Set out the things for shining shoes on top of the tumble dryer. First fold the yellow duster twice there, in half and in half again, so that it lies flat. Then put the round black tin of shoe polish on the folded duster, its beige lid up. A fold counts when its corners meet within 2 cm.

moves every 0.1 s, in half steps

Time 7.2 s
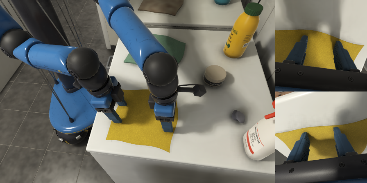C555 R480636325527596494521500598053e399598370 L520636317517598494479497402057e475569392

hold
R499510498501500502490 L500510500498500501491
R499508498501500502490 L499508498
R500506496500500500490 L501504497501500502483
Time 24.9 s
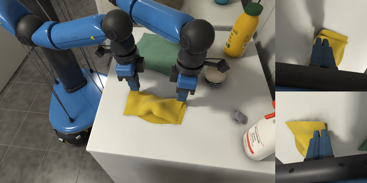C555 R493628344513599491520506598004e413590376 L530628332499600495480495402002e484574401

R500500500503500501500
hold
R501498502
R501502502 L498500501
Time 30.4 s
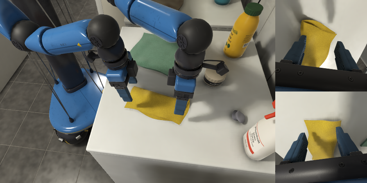C555 R489625339520598496520500598063e408593373 L527626326498599487480486403062e484574400

R496492500501500497500
hold
L500500500
hold
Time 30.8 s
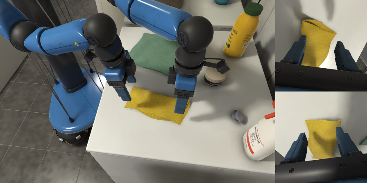C555 R488624339521598496520500598063e408594373 L527625326498599487480486403062e484574400

R500500500500500500496
R502502499497504499500 L501498502499492503500
R504504500494508494488 L501498502500480504500
R508506502491512489500 L501500502502468506500
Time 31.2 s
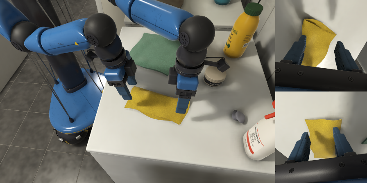C555 R489625339522597493523501597051e407594374 L528625326497599487487486402062e484574400

R511508502489516486490 L501500502501456509500
R513508501489518483500 L501498502501448509500
R514506503488518481490 L502498503502444511500
R512504504487518480500 L502498503502442511500
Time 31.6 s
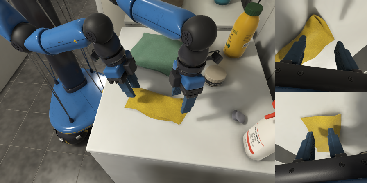C555 R492627340534592480538506592031e403599378 L528625327495599486531488406062e485573400

R510500505488518477490 L501498502502442511500
R510496505489516476500 L501498502505442511500
R509494506490516478491 L501498502505442511500
R506492506490514478500 L501498502503442512500
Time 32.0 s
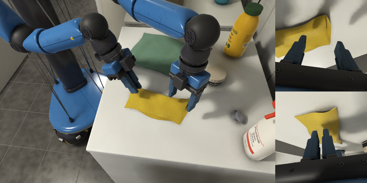C555 R494626341546583468550505586012e397603383 L528624327493599486569495428062e486572400

R507490507489512476495 L502498503503442512500
R505488508492512477500 L502498503504446510500
R503486508494510480495 L501498502503454508500
R502488506495506484500 L500498500503466508500
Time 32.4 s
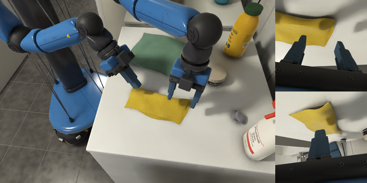C555 R495623342556573460558501582000e391607387 L529624328491598485591502459062e486572401

R500492504496504490500 L500498500503478505500
R499498503500502496500 L500500500501490502500
hold
L501500502
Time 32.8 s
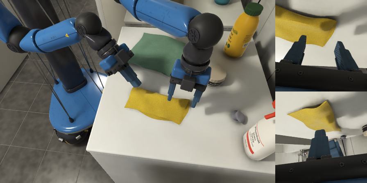C555 R495623343557571459559500581000e389607388 L529624328490598485594504466062e487572400

hold
hold
hold
R485492502 L488500510
R467482504 L475502521501500497497
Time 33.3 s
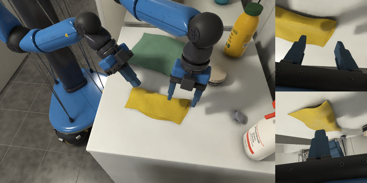C555 R494622343557571459559500581000e388608388 L528624329490598485594504466062e486574401

R451474505 L464504530
R441468507 L458504534501500497500
R435468510 L457506537501500497500
R439468508 L459506536501500497500
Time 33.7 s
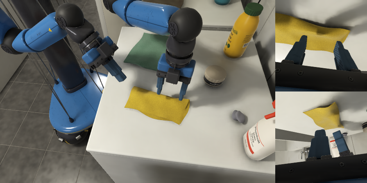C555 R482616345558571459559500581000e380611390 L519625336493599485594501466059e479586408

R449474506 L466506529502500499497
R464482504 L474504522502500499500
R482492502 L487502513
L496502505
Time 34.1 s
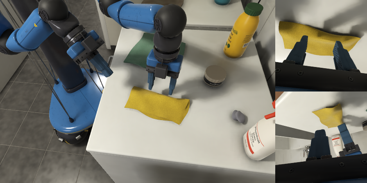C555 R474611345558571459559500581000e375612391 L514626341495599486594500466056e474592412

L500500500
hold
R500498500
hold
hold
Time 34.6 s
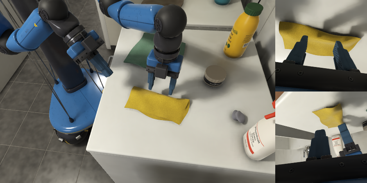C555 R474611345557571459559500581000e375612391 L514626340494599486594500466056e475592412

R498498501
hold
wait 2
L498518501500506500500
L497536499500510500500
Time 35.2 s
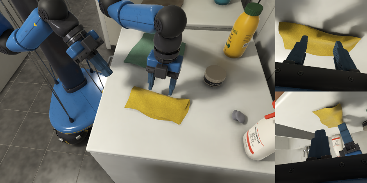C555 R473611345557571459559500581000e375612391 L514628341494599486593501464056e474592413

L497540499500508500500
L498532501
L498526501
R500498500 L500522500
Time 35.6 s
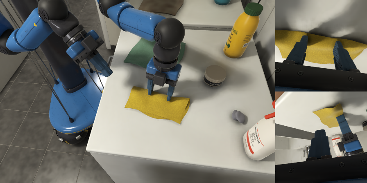C555 R474611345557571459559500581000e375612391 L513635340493599486592501461056e474593414

L500514500
hold
hold
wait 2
L499504503500500500492
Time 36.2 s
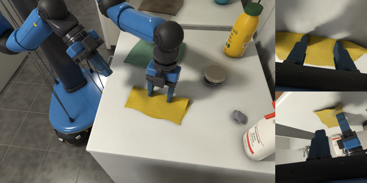C555 R474611345557571459559500581000e375612391 L513637340494599486592500461056e473593414

L499504503500500500490
L500504500500500500490
L500504500500500500490
hold
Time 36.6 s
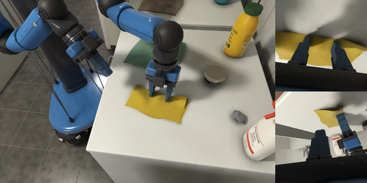C555 R473611346557571459559500581000e375612391 L513637340494599486592500461046e473593414

hold
L500504500501500502495
L500504500501500502490
L500504500500500500490
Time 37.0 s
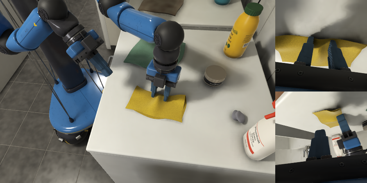C555 R473611345557571459559500581000e375612391 L513637340494599486592500461033e474593414

hold
L498504501500500500503
L498504501501500502493
hold
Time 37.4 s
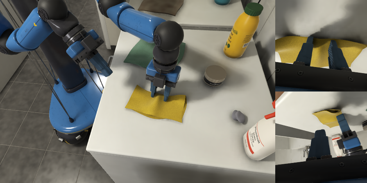C555 R473611346557571459559500581000e375612391 L513637340494599486592500461035e473593414

L500504500500500500490
L500504500500500500490
hold
hold
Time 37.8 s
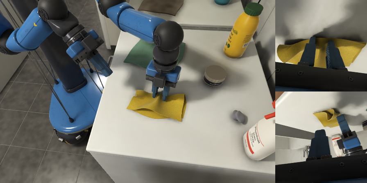C555 R474611345557571459559500581000e375612391 L513637340494599486592500461025e473593414

L498504501499500503492
hold
hold
hold
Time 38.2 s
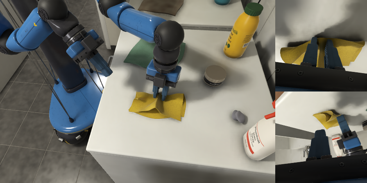C555 R474611346557571459559500581000e375612391 L513637340494599485592500461019e473593414

L499504503502500499490
L499504503502500499490
L498504501501500502494
hold
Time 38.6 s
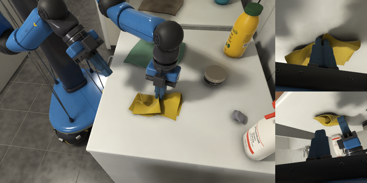C555 R473611345557571459559500581000e375612391 L513637340494599486592500461004e473593414

hold
L500504500500500500503
hold
hold
L500504500500500500497
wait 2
L498504501501500502510
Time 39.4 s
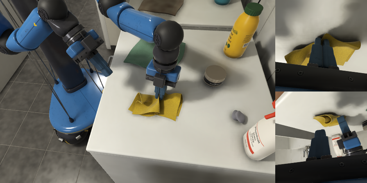C555 R473611346557571459559500581000e375612391 L513637340494599486592500461003e473593414

L498504501501500502509
hold
hold
L501504502
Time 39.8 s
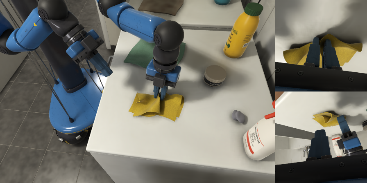C555 R473611345557571459559500581000e375612391 L513637340494599486592500461012e473593414

hold
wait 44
L500504500500500500508
hold
hold
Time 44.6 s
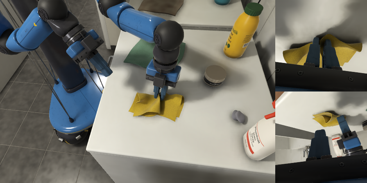C555 R473611346557571459559500581000e375612391 L513637340494599486592500461017e473593414

hold
hold
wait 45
L500504500500500500509
hold
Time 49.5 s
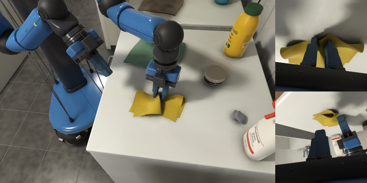C555 R473611346557571459559500581000e375612391 L513637340494599486592500461020e473593414

hold
hold
hold
hold
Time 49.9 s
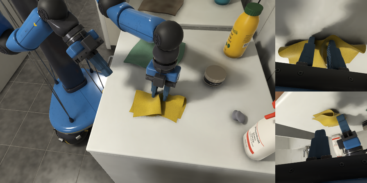C555 R473611346557571459559500581000e375612391 L513637340494599486592500461029e473594414

L499504503501500502509
hold
L500504500
hold
L500504500500500500509
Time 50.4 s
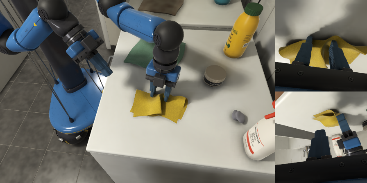C555 R473611345557571459559500581000e375612391 L513637340494599486592500461038e473593414

hold
hold
hold
L500504500501500502509
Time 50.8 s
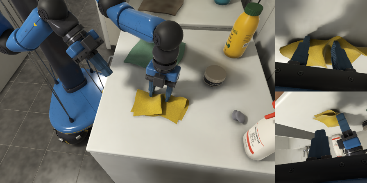C555 R473611346557571459559500581000e375612391 L513637340494599486592500461053e473594414

hold
hold
hold
L500504500500500500508
hold
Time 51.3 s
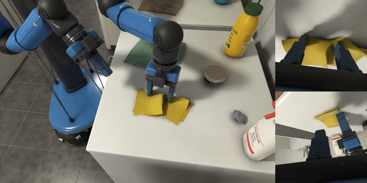C555 R473611346557571459559500581000e375612391 L513637340494599486592500461062e473593414

hold
hold
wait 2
L501492502
L501474502
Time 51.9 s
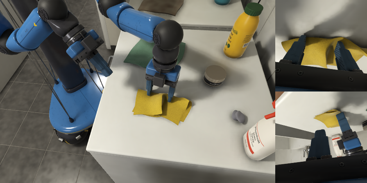C555 R474611345557571459559500581000e375612391 L513635341494599486592500461063e473594414

L500458500
L498452501
L498464501
L500484500
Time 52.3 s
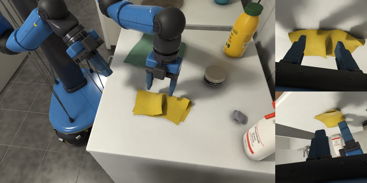C555 R474611345557571459559500581000e375612391 L513627341494599486592500461063e474592413

hold
hold
hold
R506502487496488500510
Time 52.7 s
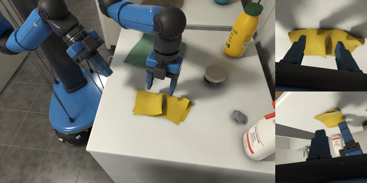C555 R474611345558571459558500582000e375612391 L513627341494599486592500461063e474592413

R514506470489474502514
R518508458486462504500
R521510451484454505521
R523510450484450505500
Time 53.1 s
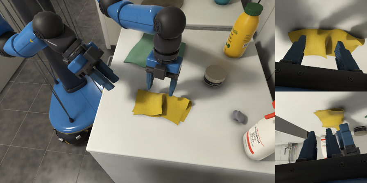C555 R478613336566569471530511595023e377611387 L513627341494599486592500461063e474592413

R523510450484450505509
R521510451484452505500
R521510451484452505509
R520510454484452505500
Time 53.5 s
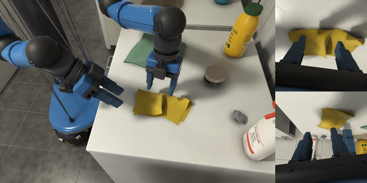C555 R483616325571569489493523597041e382608377 L513627341494599486592500461063e474592413

R521510458483452504508
R523512466483450504500
R525512472484450505507
R525512479483452506500
